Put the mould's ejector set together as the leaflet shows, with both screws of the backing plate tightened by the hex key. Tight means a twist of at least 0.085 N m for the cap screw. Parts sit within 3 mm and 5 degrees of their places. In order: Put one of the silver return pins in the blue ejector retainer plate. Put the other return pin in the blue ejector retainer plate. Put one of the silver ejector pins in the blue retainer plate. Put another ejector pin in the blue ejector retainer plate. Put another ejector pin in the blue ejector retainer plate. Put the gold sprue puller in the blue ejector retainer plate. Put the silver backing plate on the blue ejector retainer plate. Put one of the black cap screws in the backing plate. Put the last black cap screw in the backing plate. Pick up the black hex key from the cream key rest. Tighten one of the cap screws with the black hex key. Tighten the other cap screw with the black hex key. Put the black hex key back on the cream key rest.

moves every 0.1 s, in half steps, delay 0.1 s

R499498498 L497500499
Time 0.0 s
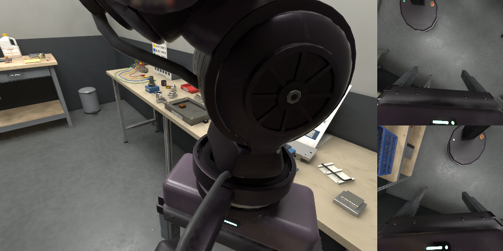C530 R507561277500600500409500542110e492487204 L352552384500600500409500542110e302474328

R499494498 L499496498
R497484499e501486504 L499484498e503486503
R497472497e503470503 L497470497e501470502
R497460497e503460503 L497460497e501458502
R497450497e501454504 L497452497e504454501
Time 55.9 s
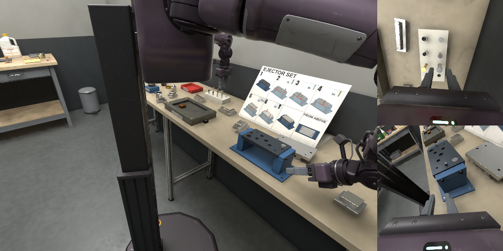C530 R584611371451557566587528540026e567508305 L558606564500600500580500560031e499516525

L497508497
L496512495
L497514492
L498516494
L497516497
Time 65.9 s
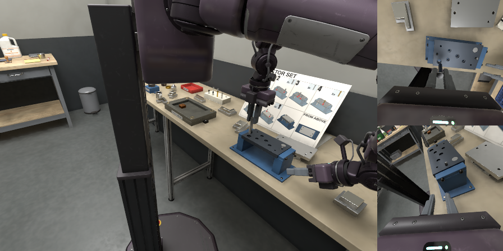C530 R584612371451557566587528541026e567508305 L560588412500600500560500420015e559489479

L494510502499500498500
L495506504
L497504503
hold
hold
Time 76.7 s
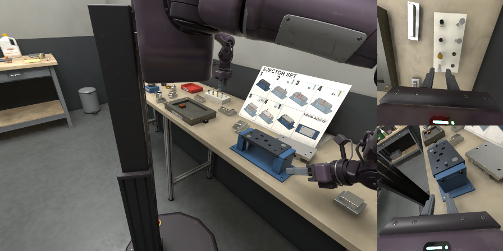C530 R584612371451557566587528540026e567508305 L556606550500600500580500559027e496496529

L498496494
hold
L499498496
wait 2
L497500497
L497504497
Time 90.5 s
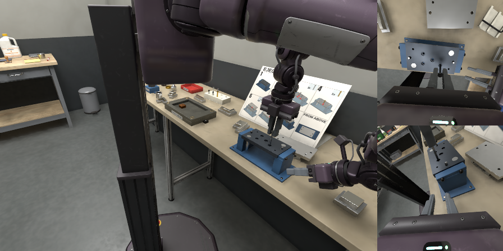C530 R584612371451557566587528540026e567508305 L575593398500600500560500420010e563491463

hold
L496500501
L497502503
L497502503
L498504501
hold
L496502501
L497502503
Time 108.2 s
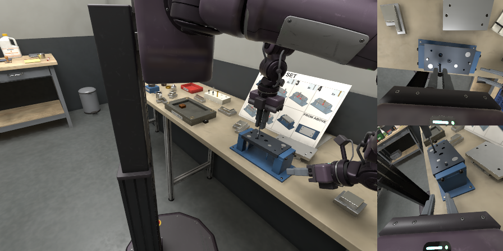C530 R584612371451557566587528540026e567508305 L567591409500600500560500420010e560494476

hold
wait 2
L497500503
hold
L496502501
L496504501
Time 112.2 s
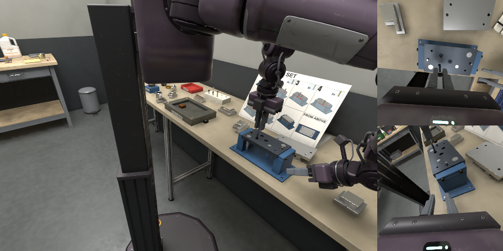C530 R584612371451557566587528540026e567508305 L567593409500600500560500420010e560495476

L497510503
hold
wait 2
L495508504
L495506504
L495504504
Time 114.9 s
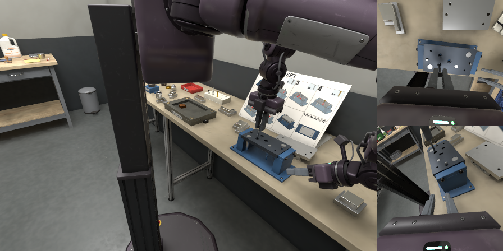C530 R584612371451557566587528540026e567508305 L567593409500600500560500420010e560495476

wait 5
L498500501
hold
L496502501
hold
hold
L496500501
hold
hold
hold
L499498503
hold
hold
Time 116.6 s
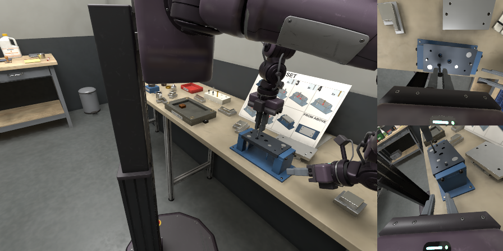C530 R584612371451557566587528540026e567508305 L567594409500600500560500420010e560495475

hold
L496500501
L496502501497500499500
L497502503
L497502503496500499500
L497502503
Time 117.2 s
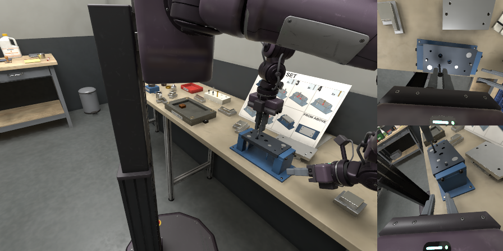C530 R584612371451557566587528540026e567508305 L567594409501600499560499420010e560496476

L497504503497500499500
L497504503
L497504503497500499500
L497504503
L496504501
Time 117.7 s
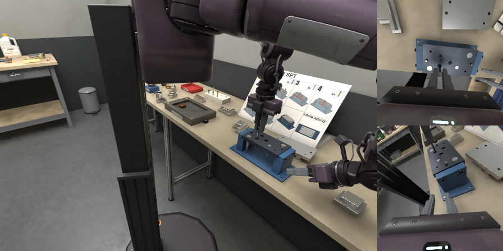C530 R584612371451557566587528541026e567508305 L567596409501600496560496420010e559497479

L496506501
L497508503e502500493
L499510503
L498512501
L497516499
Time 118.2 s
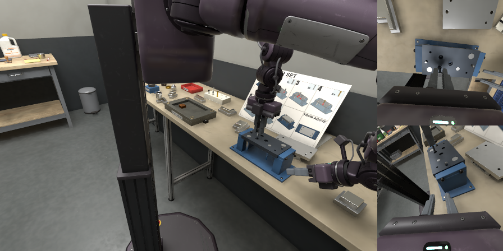C530 R584612371451557566587528540026e567508305 L567598409501600496560496420010e559497478

L497516499
L498516501
L498512501
L498508501
L498506501
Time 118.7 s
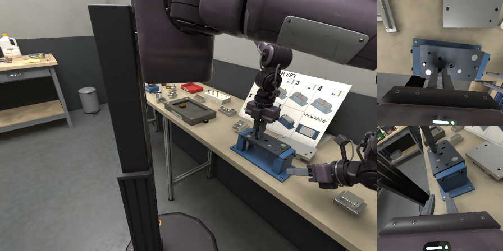C530 R584612371451557566587528540026e567508305 L567602409501600496560497420010e559500477

hold
L498500501
hold
hold
L498500501500500500515
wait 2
L498498501
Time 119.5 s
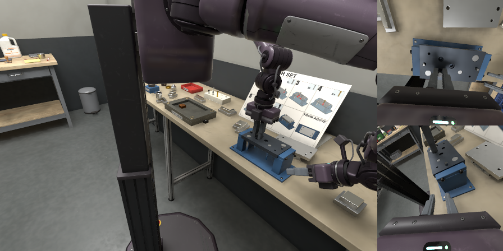C530 R584612371451557566587528540026e567508305 L567603409501600497560497420010e559501477

hold
hold
hold
hold
hold
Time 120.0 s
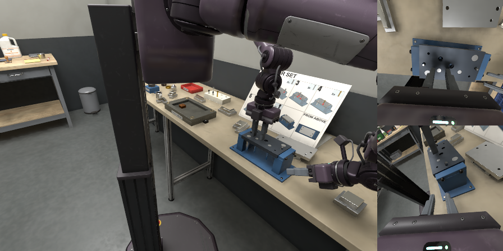C530 R584612371451557566587528541026e567508305 L567603409501600497560497420025e559501477

hold
L498492501
L498484501
L499472503
L496464508499498498500
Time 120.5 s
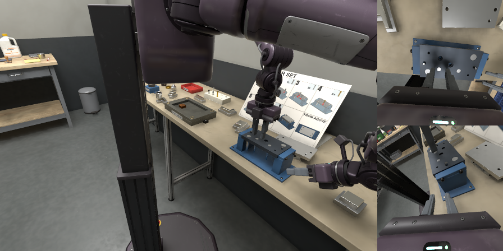C530 R584612371451557566587528540026e567508305 L567601409501600496560497420025e559500477

L494464525500494500500
L491472546500490500500
L488486568500484500500
L488498585500478500500e464492572
L487504596501474502500e456490579
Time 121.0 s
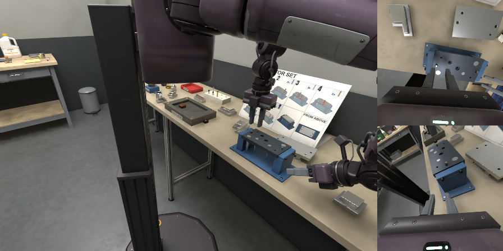C530 R584612371451557566587528540026e567508305 L566594420502600497568496426025e556495487

L487506600501474502500e446496581
L485506601500474500500e436498582
L482504600500474500500e430494578
L481502602501472502500e425492571
L482502604501472502500
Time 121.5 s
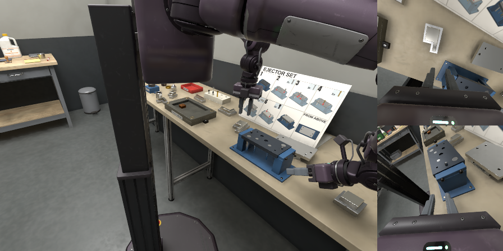C530 R584612371451557566587528540026e567508305 L562595448502600497584497446025e539494510

L483504602501474502500
L485504601502474499500
L485504601502472499500
L486504598501472502500
L487504600501472502500
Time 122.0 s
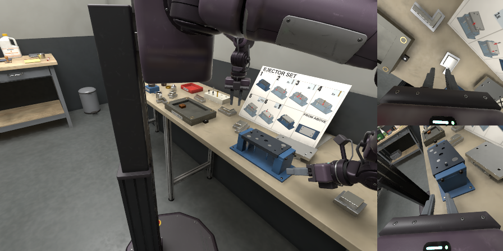C530 R584612371451557566587528540026e567508305 L558597476502600498595498470025e514493525

L487502602502474499500
L487502600502474499500
L486502598501472502500
L486500598501472502500
L484500597500474500500
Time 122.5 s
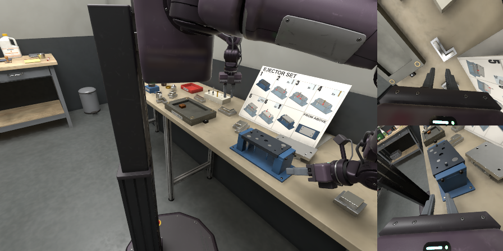C530 R584612371451557566587528540026e567508305 L555598504501600498600499496025e494494529

L482500598502474499500
L481498596503472501500
L484498597501472502500
L484500599500472500500
L484502599502474499500
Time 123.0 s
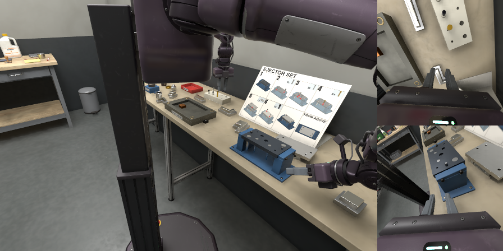C530 R584612371451557566587528540026e567508305 L551598532501600498598499522025e484495529

L484500597503474501500
L485500596501472502500
L487502596502472499500
Re501502504 L488502591502474499500e540496500
L488500585503478501500e549498500
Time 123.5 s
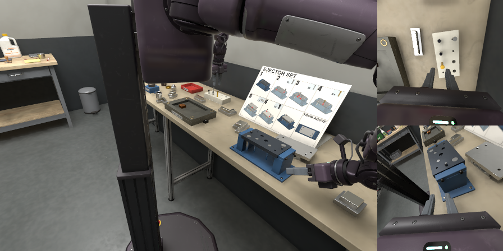C530 R584612371451557566587528540026e567508305 L547599559501600499588500547025e487495529

L493496575503482501500e549504495
L491504558500486500500
L495514544502490499500
L496522531503494501500
L498520518502496499500
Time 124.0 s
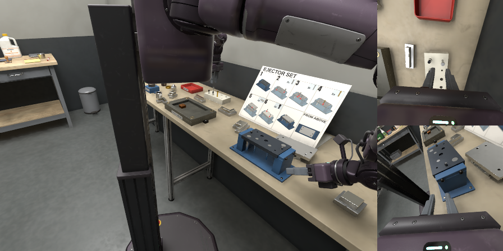C530 R584612371451557566587528540026e567509305 L545602577500600500581500559025e498496529

L497514510
L496508506
L497506503500500500500
hold
hold
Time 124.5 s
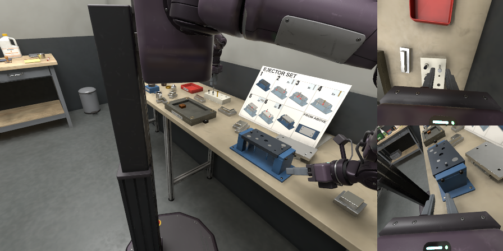C530 R584612371451557566587528540026e567509305 L545606580500600500580500560025e503499528

hold
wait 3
L497496492
hold
L498496494
hold
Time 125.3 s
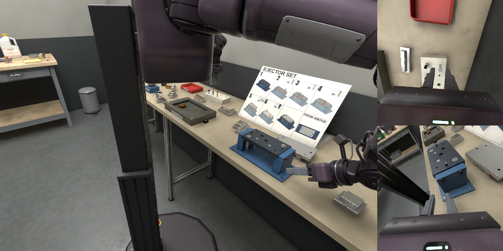C530 R584612371451557566587528540026e567509305 L545606580500600500580500560025e503499528

hold
hold
L497502497
L497506497
L499512496
L499516496
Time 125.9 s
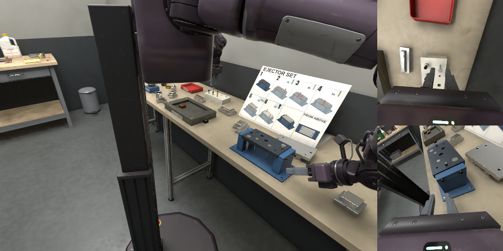C530 R584612371451557566587528540026e567509305 L545607580500600500580500560025e503499528

L499516496
L497514499
L497512497
L497510497
L499506496
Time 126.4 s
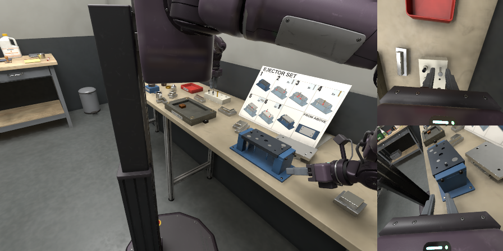C530 R584612371451557566587528540026e567509305 L545612579500600500580500560025e505502527

L499504496
hold
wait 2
L497498497500500500474
hold
hold
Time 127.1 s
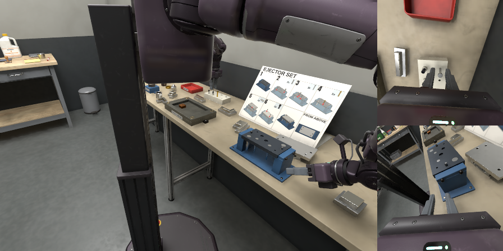C530 R584612371451557566587528540026e567509305 L545613579500600500580500560025e506503526

hold
hold
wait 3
L499492498
L499486498
L497482497
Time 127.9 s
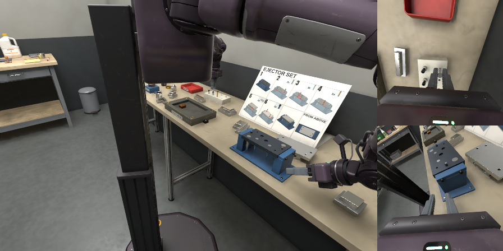C530 R584612371451557566587528540026e567509305 L545612579500600500580500560010e506503526

L497480497
L497478499
L496476499
L497476497
L498476494
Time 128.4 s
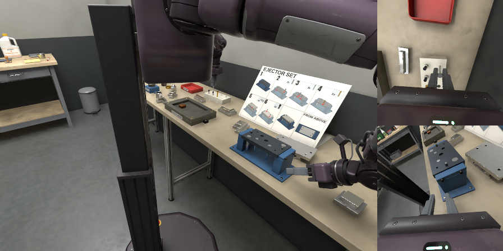C530 R584612371451557566587528540026e567509305 L545607580500600500580500560010e504500527

L499476496
L497476497
L499472496
L497468497
L497462497
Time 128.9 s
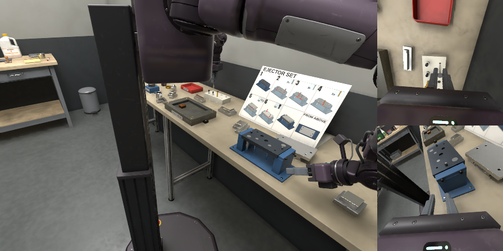C530 R584612371451557566587528540026e567509305 L545601580500600500580500560010e501497528

L497456492500502500500
L500456477500506500500
L504462456500510500500
L507474436500516500500
L510488420500520500500
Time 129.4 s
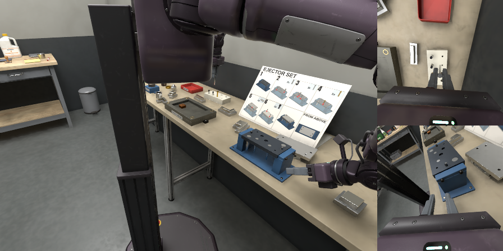C530 R584612371451557566587528540026e567509305 L546590573500600500584500555010e493494529

L514496414500522500500
L514498414500522500500
L514496414498522501500
L512496415498522501500
L513496417500522500500
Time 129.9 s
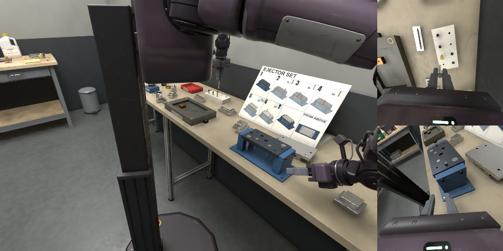C530 R584612371451557566587528540026e567509305 L550590551500600500593500536010e484494529

L511496418500522500500
L510496416499522498500
L510496416499522498500
L510496416498524501500
L510498414498524501500
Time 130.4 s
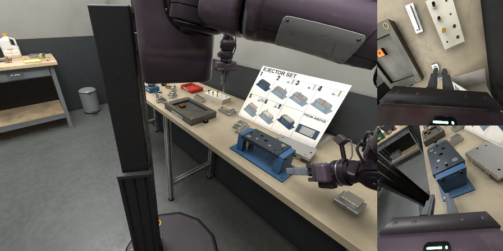C530 R584612371451557566587528540026e567509305 L554589528501600500599499515010e484494529

L512498413500522500500e534494501
Re502500506 L515496416500522500500e542488500
L515496416500522500500
L514496419500522500500
L510496416500522500500
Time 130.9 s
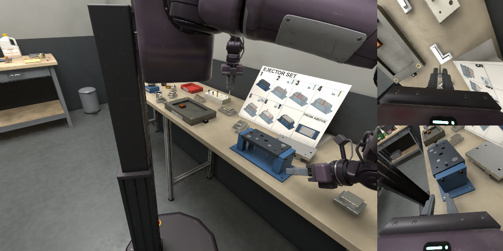C530 R584612371451557566587528540026e567508306 L558589505500600500600500494010e492493529

L510494416500522500500
L510496416498522501500
L511496418497522499500e566490483
L513494417499522498500e571488479
L513494417500522500500e577494473
